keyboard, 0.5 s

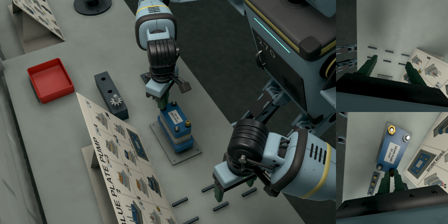R -25 841 687, 0 100 0, -48 0 -88, 12. L 152 794 378, 1 100 0, -89 0 -45, 78. Base. Camera 992, -1 79 61, 100 1 0

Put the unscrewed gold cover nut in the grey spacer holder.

R> q62 x12
